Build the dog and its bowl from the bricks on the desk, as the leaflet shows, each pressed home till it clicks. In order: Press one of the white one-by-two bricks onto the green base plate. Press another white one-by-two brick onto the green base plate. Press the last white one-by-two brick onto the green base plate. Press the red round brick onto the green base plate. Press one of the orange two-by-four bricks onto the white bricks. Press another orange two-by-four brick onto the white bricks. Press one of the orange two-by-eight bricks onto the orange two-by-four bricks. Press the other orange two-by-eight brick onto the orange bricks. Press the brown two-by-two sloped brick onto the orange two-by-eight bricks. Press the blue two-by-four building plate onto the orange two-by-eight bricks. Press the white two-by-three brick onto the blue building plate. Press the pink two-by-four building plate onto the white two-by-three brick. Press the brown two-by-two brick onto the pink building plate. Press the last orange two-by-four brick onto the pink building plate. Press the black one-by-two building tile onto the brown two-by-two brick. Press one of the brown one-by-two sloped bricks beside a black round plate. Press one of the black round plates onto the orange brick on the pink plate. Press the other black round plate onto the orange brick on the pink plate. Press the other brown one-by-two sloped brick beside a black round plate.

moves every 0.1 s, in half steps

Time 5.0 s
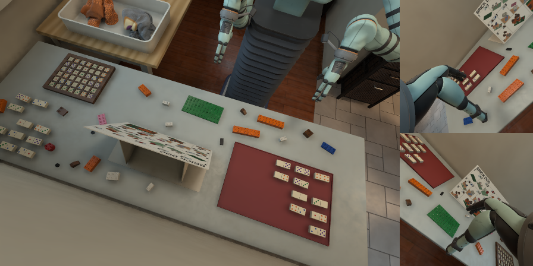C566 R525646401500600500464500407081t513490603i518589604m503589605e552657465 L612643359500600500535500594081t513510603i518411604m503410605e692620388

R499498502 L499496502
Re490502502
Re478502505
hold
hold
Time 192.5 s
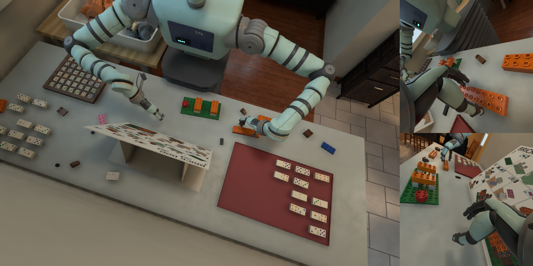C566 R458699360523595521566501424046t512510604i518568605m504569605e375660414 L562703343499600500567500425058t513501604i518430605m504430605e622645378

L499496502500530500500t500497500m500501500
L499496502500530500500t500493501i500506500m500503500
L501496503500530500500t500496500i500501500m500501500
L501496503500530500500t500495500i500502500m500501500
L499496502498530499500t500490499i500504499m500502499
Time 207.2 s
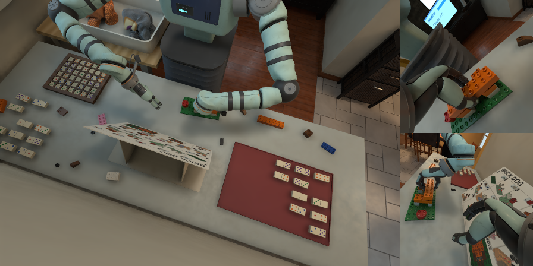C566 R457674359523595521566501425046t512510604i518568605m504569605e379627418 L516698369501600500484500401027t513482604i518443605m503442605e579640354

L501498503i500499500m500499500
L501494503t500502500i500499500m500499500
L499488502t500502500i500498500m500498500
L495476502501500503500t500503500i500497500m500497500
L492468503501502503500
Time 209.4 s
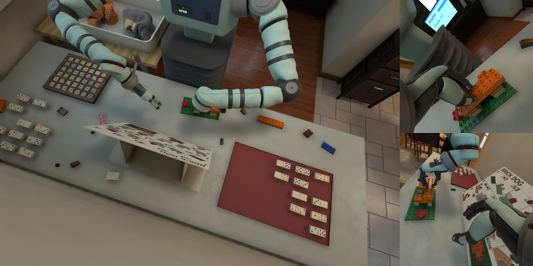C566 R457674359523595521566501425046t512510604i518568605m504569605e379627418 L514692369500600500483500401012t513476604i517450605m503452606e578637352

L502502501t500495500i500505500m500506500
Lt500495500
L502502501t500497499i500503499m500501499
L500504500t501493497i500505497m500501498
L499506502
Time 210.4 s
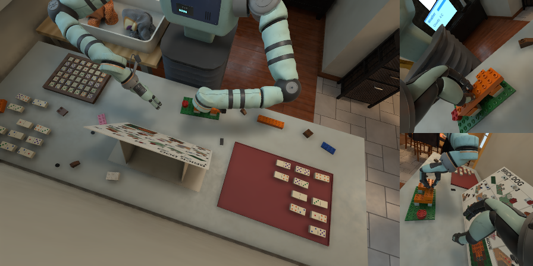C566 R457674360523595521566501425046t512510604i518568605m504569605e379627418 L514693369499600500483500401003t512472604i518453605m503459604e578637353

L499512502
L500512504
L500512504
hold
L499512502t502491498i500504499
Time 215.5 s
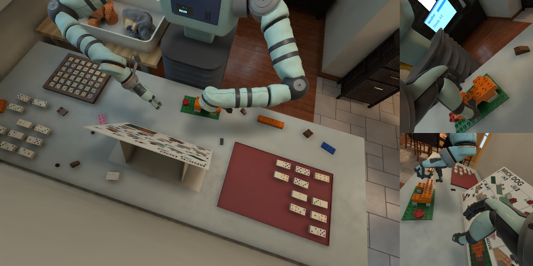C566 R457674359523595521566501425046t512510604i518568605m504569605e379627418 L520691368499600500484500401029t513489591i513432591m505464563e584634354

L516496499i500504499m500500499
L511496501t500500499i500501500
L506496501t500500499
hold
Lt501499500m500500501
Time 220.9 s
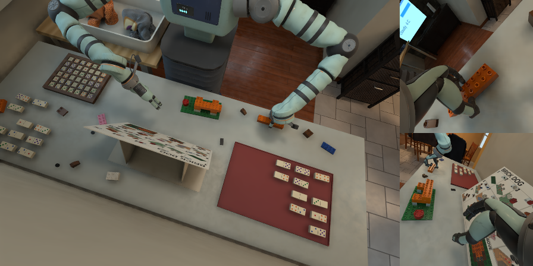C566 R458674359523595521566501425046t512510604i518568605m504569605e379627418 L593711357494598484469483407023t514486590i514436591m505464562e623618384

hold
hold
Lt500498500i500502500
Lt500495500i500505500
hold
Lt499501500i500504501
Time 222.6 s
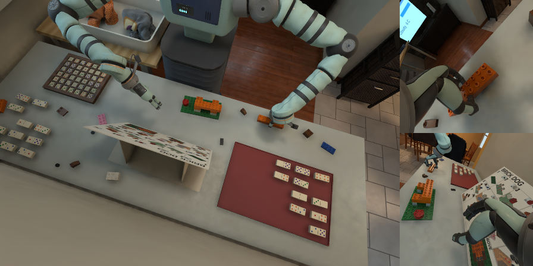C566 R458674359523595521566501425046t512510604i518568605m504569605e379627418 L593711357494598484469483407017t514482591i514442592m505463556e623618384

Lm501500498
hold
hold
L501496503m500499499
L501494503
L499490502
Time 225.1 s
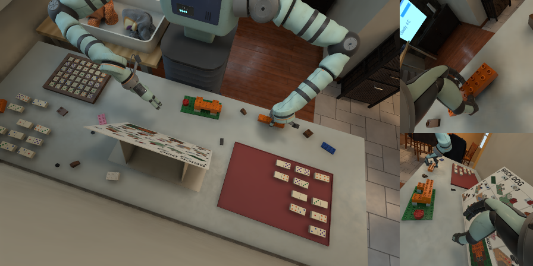C566 R458674359523595521566501425046t512510604i518568605m504569605e379627418 L593709357494598484469483407017t514482591i514441592m506462553e623616384

L499488502
L499476502
L499458502
L495446502
L479452508500498500500
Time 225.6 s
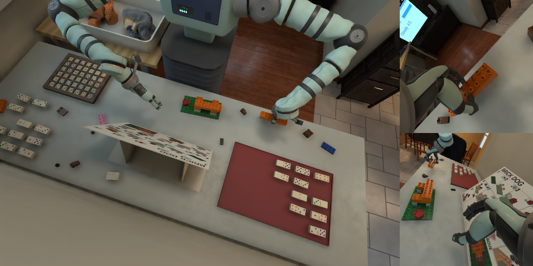C566 R458674359523595521566501425046t512510604i518568605m504569605e379627418 L592700357494598483469482407017t514482591i514441592m506462553e624610385

L462466516
L446478522502496501500
L435488523
L432490524500496500500
L432488524500496500500
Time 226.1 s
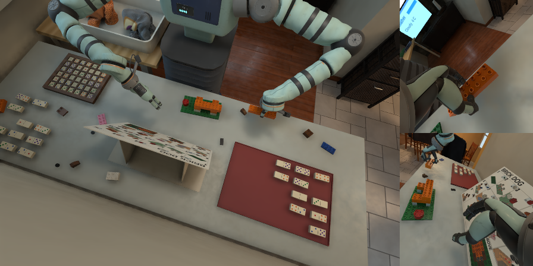C566 R458674359523595521566501425046t512510604i518568605m504569605e379627418 L577696363495598483472483406017t514482591i514442592m506462553e623612382

L434488525
L434490525500498500500
L435490523500496500500
L435490523502496501500
L434490525502496501500
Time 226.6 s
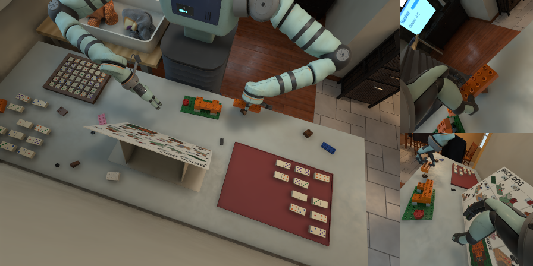C566 R458674359523595521566501425046t512510604i518568605m504569605e379627418 L558694369496599484475483405017t514482591i514442592m506462553e617620375

L434488525
L432488524500496500500
L432488524e454540466
L432488524500496500500
L432490524
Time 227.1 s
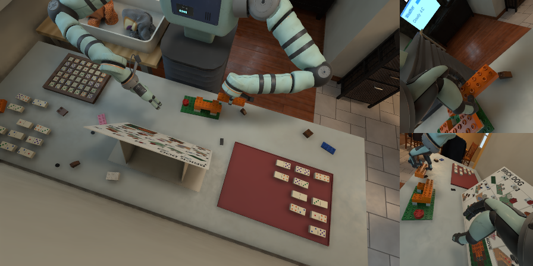C566 R457674359523595521566501425046t512510604i518568605m504569605e379627418 L540691375497599483478483404017t514482591i514442592m506462553e605630365

L435492523502498501500
L434494520502498501500
L432496515
L433500511
L444510507
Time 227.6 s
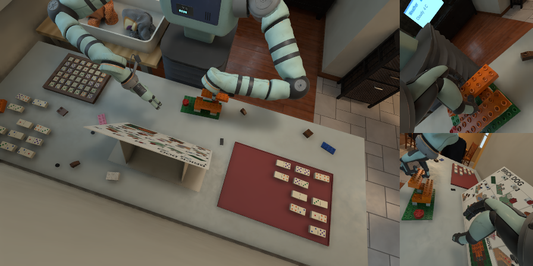C566 R457674359523595521566501425046t512510604i518568605m504569605e379627418 L521691380498599484479484404017t514482591i514442592m506462553e587637356

L459518503
L479518502
L496516500e495520511
L502510501
hold
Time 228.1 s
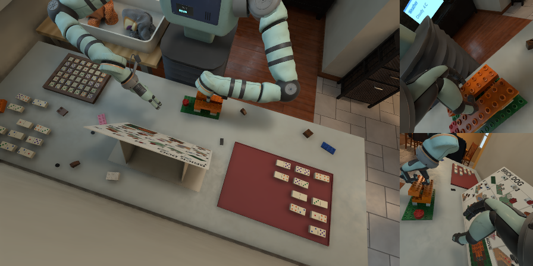C566 R457674359523595521566501425046t512510604i518568605m504569605e379627418 L517696380497599484479484404017t514482591i514442592m506462553e581643357

hold
L500496500
hold
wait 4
L499498502496498498500
L500500500494498495500
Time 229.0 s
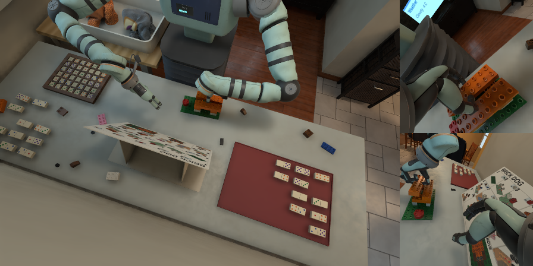C566 R457674359523595521566501425046t512510604i518568605m504569605e379627418 L517696379498599483479483404017t514482591i514442592m506462553e581643357

L499504497492498494500
L497506497490498493500
L499504497494498495500
L501502498
hold
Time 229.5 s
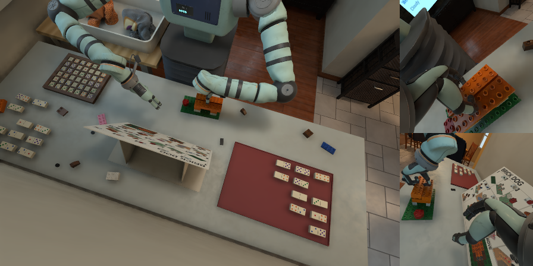C566 R457674359523595521566501425046t512510604i518568605m504569605e379627418 L517698378503597477480478404017t514482591i514442592m506462553e579642356

hold
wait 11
L502498501501502498500
hold
L500500500499500497500
hold
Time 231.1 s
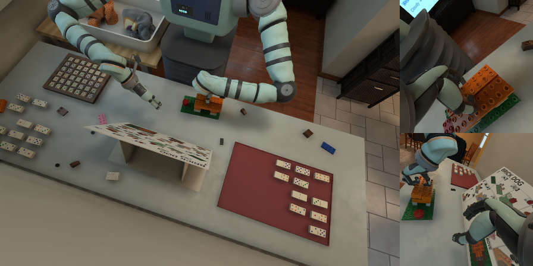C566 R457674359523595521566501425046t512510604i518568605m504569605e379627418 L517698378504597478479479405017t514482591i514442592m506462553e578642355

L502500501500500500500
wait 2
L499500502
hold
L501498503
hold
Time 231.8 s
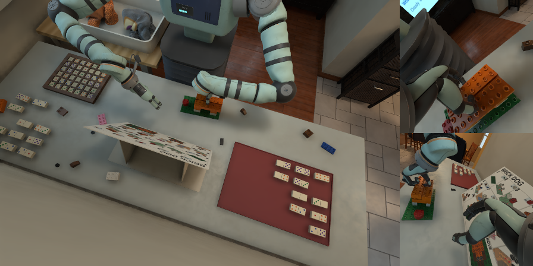C566 R457674359523595521566501425046t512510604i518568605m504569605e379627418 L517698378504597478479479405017t514482591i514442592m506462553e578643355

hold
hold
hold
hold
hold
hold
hold
hold
hold
L500496500
hold
L498498499
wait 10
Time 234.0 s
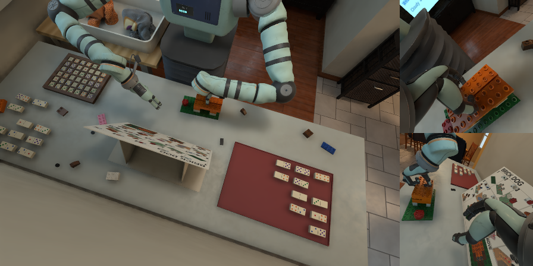C566 R457674359523595521566501425046t512510604i518568605m504569605e379627418 L517698378504597478479479405017t514482591i514442592m506462553e578642355

L500494500
L499494502
hold
hold
L499496502
hold
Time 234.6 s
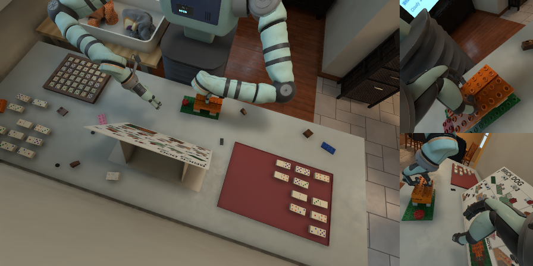C566 R457674359523595521566501425046t512510604i518568605m504569605e379627418 L516698378504597478479479405017t514482591i514442592m506462553e577642355

hold
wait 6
Lt500498499i501504498
Lt500499500i500501500
Lt500501500i500499500
Lt500502500i500498500
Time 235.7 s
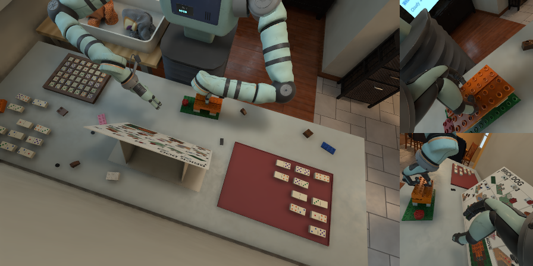C566 R457674359523595521566501425046t512510604i518568605m504569605e379627418 L516698378504597478479479405018t514482591i514441592m506462553e577642355

Lt500503500i500497500
Lt499503500i499496500m500500501
L502500501t499501500m500501504
Lm500500505
Li500500499m500500505
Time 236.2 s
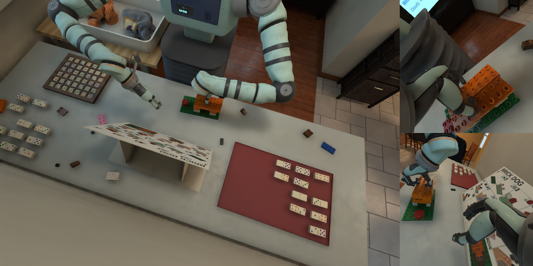C566 R457674359523595521566501425046t512510604i518568605m504569605e379627418 L516698378504597478479479405022t513485591i513437592m506463557e577642355

L499498502t500499499m500500504
hold
hold
Lm500500501
hold
Lm500500501
hold
Lm500500501
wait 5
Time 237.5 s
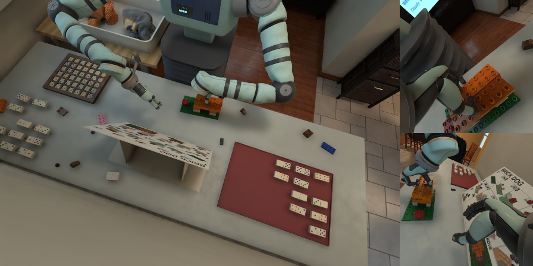C566 R457674359523595521566501425046t512510604i518568605m504569605e379627418 L516698378504597478479479405021t513484590i514438591m506463562e577642355

L502490501
L504480502
L506470501502500501500
L512464499506500501500
L527468493513500501500
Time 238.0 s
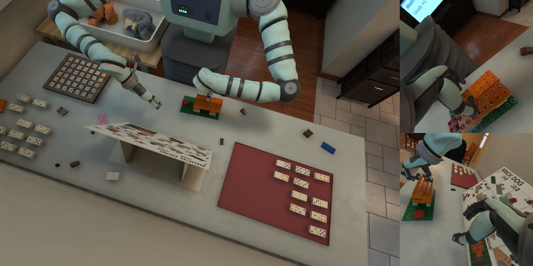C566 R457674359523595521566501425046t512510604i518568605m504569605e379627418 L517692377504598480479481404021t513484590i514438591m506463562e579638353

L544478489520500505500
L551486488524500505500
L550490488523500504500
L537492491516500503500
L522494495511500501500
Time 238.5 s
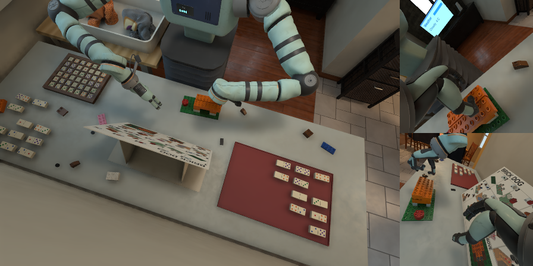C566 R458674359523595521566501425046t512510604i518568605m504569605e379627418 L529689374499600498479498402021t513484590i514438591m506463562e592632357

hold
L502498501
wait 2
Lt500501501i500499502m499500501
Lt501504507i500493508m499500510
Lt501513513i501484513m498489528
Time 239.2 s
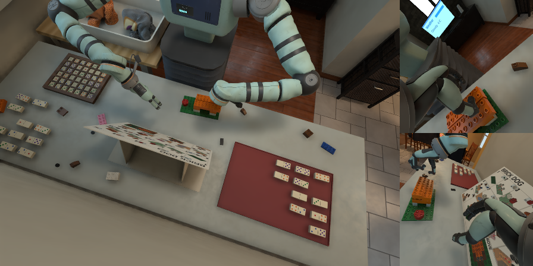C566 R457674359523595521566501425046t512510604i518568605m504569605e379627418 L530689374500600501479501402023t514485592i513435595m505464565e593632357

Lt500522512i502479510m498463539
Lt500522506i504485505m499451531
Lt499514501m500463514
Lt499506499i502496499m501480501
Lm500491499
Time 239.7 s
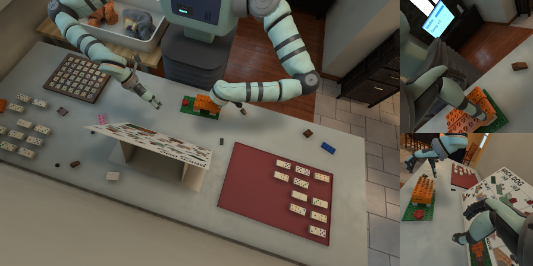C566 R457674359523595521566501425046t512510604i518568605m504569605e379627418 L530689374500600501479501402081t513510604i517413605m504416605e593632357

hold
hold
Lt499495501i501503500m500506500
Lm500506500
Lt500494501i500502500m500506500
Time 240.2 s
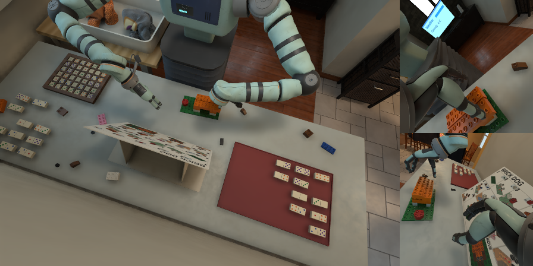C566 R457674359523595521566501425046t512510604i518568605m504569605e379627418 L530689374500600501479501402076t513506604i518420607m503416605e593632357

Lt500494500m500506500
Lt500495500i500497498m500506500
Lt500495500m500506500
Lt500495500i500492498m500505500
Lt500495500m500505500
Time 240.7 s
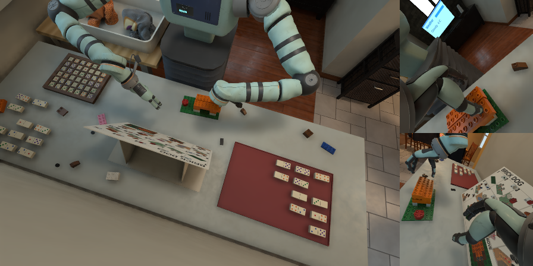C566 R457674359523595521566501425046t512510604i518568605m504569605e379627418 L530689374500600501479501402064t513498604i517417606m504425605e593632357

Lt500495500m500505500
Lt500495500m500505500
Lt500495500m500505500
Lt500495500m500505500
Lt500496500m500505500
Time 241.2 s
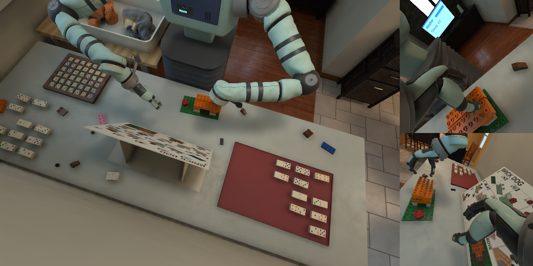C566 R457674359523595521566501425046t512510604i518568605m504569605e379627418 L530689374500600501479501402056t513491604i517413605m504432605e593632357

Lt500496500m500505500
Lt500496500m500505500
Lm500505500
Lt500497500m500505500
Lt500497500m500504500
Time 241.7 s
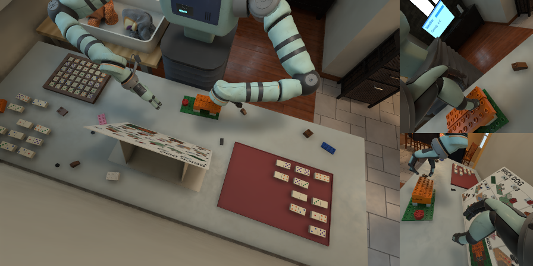C566 R457674359523595521566501425046t512510604i518568605m504569605e379627418 L530689374500600501479501402047t513486604i517413605m504440605e593632357

Lt500497500m500504500
Lt500497500m500504500
Lt500497500m500504500
Lt500497500m500504500
Lt500497500m500504500
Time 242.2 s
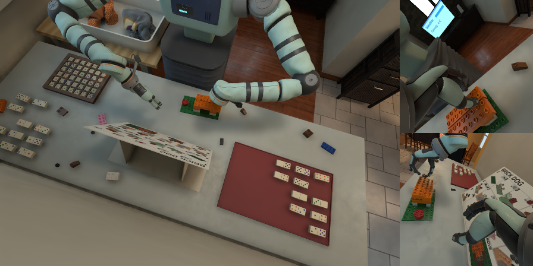C566 R457674359523595521566501425046t512510604i518568605m504569605e379627418 L530689374500600501479501402040t513482605i517413605m504446605e593632357

Lt500497500m500504500
Lt500497500m500505500
Lt500497500m500505500
Lt500497500m500505500
Lt500497500m500505500
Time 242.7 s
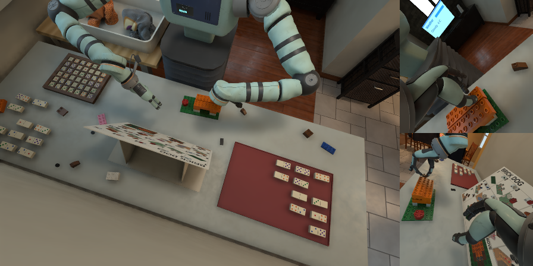C566 R457674359523595521566501425046t512510604i518568605m504569605e379627418 L530689374500600501479501402032t513478605i517413605m504453605e593632357

Lt500497500m500505500
Lt499497500m500504500
Lt499497500
Lt500497500
Lt500496500
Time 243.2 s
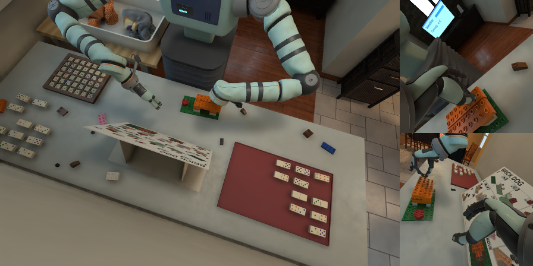C566 R457674359523595521566501425046t512510604i518568605m504569605e379627418 L530689374500600501479501402025t513474605i517413605m504458605e593632357

Lt500496500
Lt500496500
Lt500496500
Lt500496500
Lt500496500
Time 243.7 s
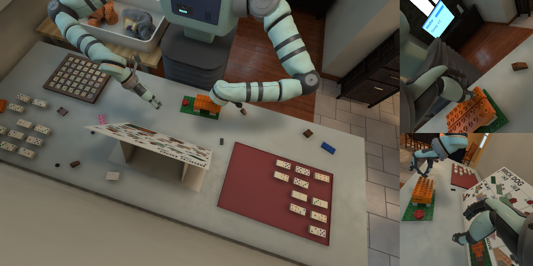C566 R457674359523595521566501425046t512510604i518568605m504569605e379627418 L530689374500600501479501402020t513468605i517413605m504458605e593632357

Lt500496500
Lt500498500
Lt500496498i500504501m500502499
Lt500498500i500502500m500501500
Li500504500
Li500504499
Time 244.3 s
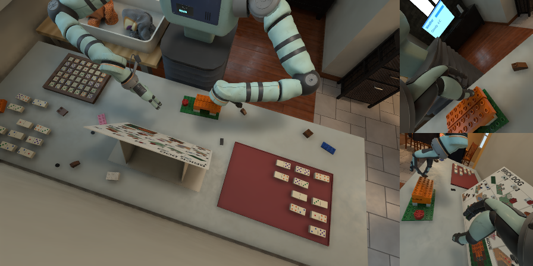C566 R457674359523595521566501425046t512510604i518568605m504569605e379627418 L530689374500600501479501402014t513464605i517417605m504458606e593632357

Li500504500
Li500505500
Li500506500
hold
Li500505500
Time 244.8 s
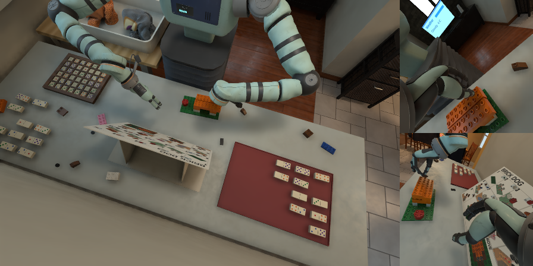C566 R457674359523595521566501425046t512510604i518568605m504569605e379627418 L530689374500600501479501402010t513464605i517425605m504458606e593632357

Li500505500
Li500505500
Li500505500
L504498502i501505500
L506498501i501505500
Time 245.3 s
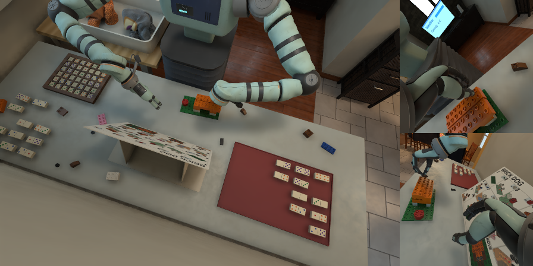C566 R457674359523595521566501425046t512510604i518568605m504569605e379627418 L531689374500600501479501402006t513464605i518433605m504458606e593632357

L513498500i500505500
L521498498i500505500
L525500498500498500500i500505500
L525502498i500505500
L518508499i500505500
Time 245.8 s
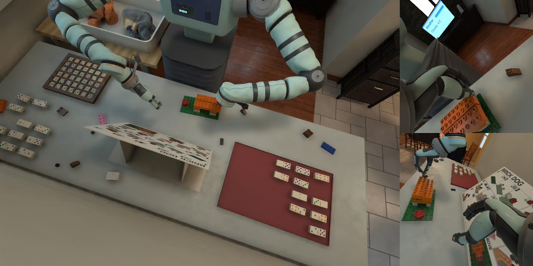C566 R458674359523595521566501425046t512510604i518568605m504569605e379627418 L536689373500600501480501402002t513464605i518441605m504458606e598630360

L511516501i500505500
L505522502i500505500
L502524501i500505500
L502520501i500505500
L501512503i500505500
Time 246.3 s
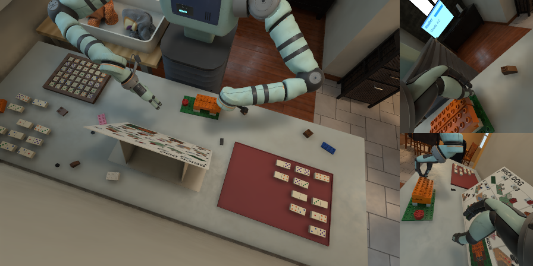C566 R457674359523595521566501425046t512510604i518568605m504569605e379627418 L538696373500600501480501402000t513464605i518449605m504458606e599634362

L499504502i500505500e499512506
Li500505500
Li500505500
Li500506500
Lt500496499i500502499m500501499
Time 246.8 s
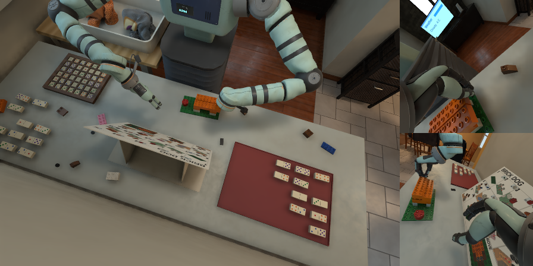C566 R457674359523595521566501425046t512510604i518568605m504569605e379627418 L537696373500600501480501402000t513465605i518455606m504458606e598635362

Lt500494498i499503498m500502499
Li499503498
Lt500496499i500500499m500501500
Li500500499
Lt501496499
Lt501497499i500499500
hold
hold
hold
hold
hold
Li500499500
hold
hold
hold
hold
hold
hold
hold
hold
hold
hold
Li500499500
hold
hold
hold
hold
hold
hold
hold
hold
hold
Li500499500
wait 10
L499498502i500499500
L497498503
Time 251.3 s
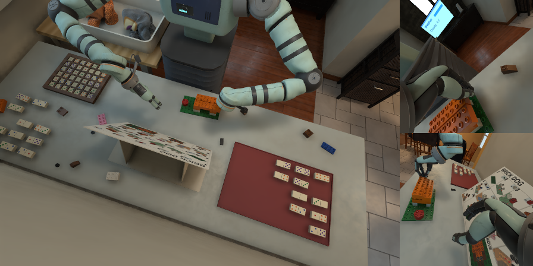C566 R457674359523595521566501425046t512510604i518568605m504569605e379627418 L537696373500600501480501402000t512465605i517457606m504459606e598635362

L497498503
L497498503
L497498503
hold
hold
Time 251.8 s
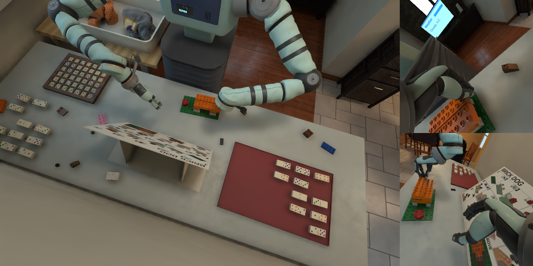C566 R457674359523595521566501425046t512510604i518568605m504569605e379627418 L536696373500600501480501402000t512465605i517457606m504459606e598635362

L498496504
L497496503
hold
L499498502
Li500499500
hold
hold
hold
hold
hold
hold
hold
hold
hold
hold
Li500499500
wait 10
Li500499500
hold
hold
hold
hold
hold
hold
hold
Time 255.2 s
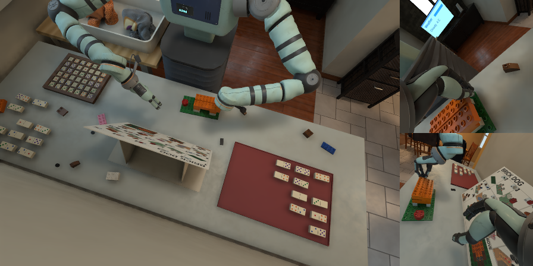C566 R457674359523595521566501425046t512510604i518568605m504569605e379627418 L536696373500600501480501402000t512465605i517457606m504459606e597636362

L502492501
L502484501i500500499
L501472503i500500499
L497466503i500500499
L480474504i500499499
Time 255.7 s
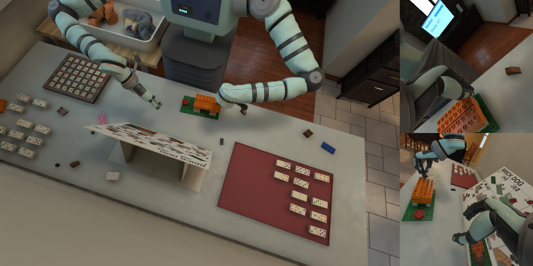C566 R458674359523595521566501425046t512510604i518568605m504569605e379627418 L535691373500600500480500402000t512465605i517458605m504459606e598632361

L465484508
L456492511
L450496512497500501500
L449498514
L450498512
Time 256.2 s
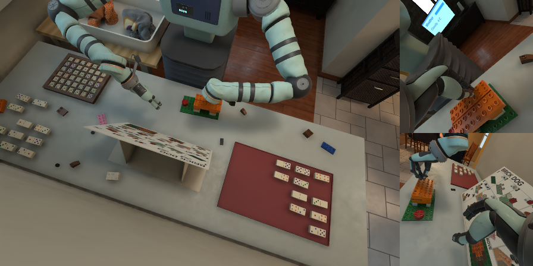C566 R457674359523595521566501425046t512510604i518568605m504569605e379627418 L522690376500600499480499402000t512465605i517458605m504459606e587635356

L456502511
L461504509
L474504508
L487502505
Li500499499
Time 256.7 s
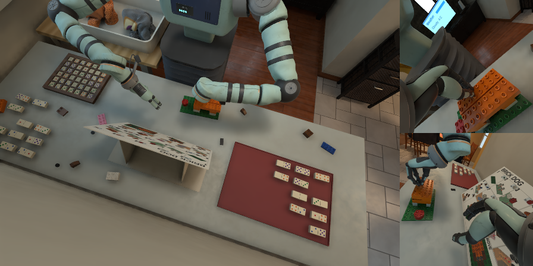C566 R457674359523595521566501425046t512510604i518568605m504569605e379627418 L515691378500600500480500402000t512465605i517458605m504459606e579638353

L499498502
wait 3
L502498501
L504498502
L504498500
L504498502
L504500502
